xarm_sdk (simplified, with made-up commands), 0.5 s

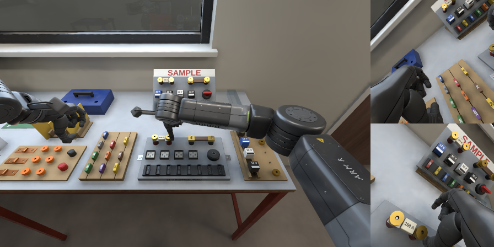R 545 58 57, 0 0 -100, 100 0 0, 39, tips 8 10 124, 15 85 125, 6 43 74, -10 40 66, -21 39 60. L 433 332 164, 0 0 -100, -100 1 0, 19, tips 17 -23 107, 17 -71 108, 6 -43 74, -10 -40 66, -21 -39 60. Base. Head 0 40. Camera 105 1 511, 73 0 -68, 0 -100 0
right.set_servo_cartesian([544.6, 58.0, 56.6, -179.9, 0.2, 89.8])
right.set_gripper_position(345)
right.move_thumb(7.9, 9.9, 123.5)
right.move_index(15.3, 84.5, 125.2)
right.move_middle(6.2, 43.2, 74.4)
right.move_ring(-9.8, 40.0, 66.3)
right.move_little(-21.4, 38.9, 59.9)
left.set_servo_cartesian([433.0, 332.1, 163.7, -179.9, 0.2, -90.5])
left.set_gripper_position(170)
left.move_thumb(16.7, -22.8, 106.6)
left.move_index(17.1, -70.8, 107.9)
left.move_middle(6.2, -43.4, 74.4)
left.move_ring(-9.8, -40.1, 66.2)
left.move_little(-21.4, -38.7, 59.9)
base.move(0.0, 0.0, 0.0)
head.move(0.0, 39.9)

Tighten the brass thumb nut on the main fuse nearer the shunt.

right.set_servo_cartesian([540.6, 65.8, 55.9, -179.8, 0.1, 89.9])
right.set_gripper_position(388)
right.move_thumb(18.2, 5.6, 124.8)
right.move_index(15.3, 84.8, 125.2)
right.move_middle(6.2, 43.3, 74.1)
right.move_ring(-9.8, 40.0, 65.8)
right.move_little(-21.2, 39.3, 59.6)
left.set_servo_cartesian([433.3, 333.2, 163.1, -180.0, 0.1, -90.5])
left.move_thumb(16.7, -22.6, 106.6)
left.move_index(16.7, -70.1, 107.9)
left.move_middle(6.3, -43.5, 73.8)
left.move_ring(-9.9, -40.1, 65.9)
left.move_little(-21.2, -38.7, 59.9)
base.move(-0.2, 0.1, 0.1)
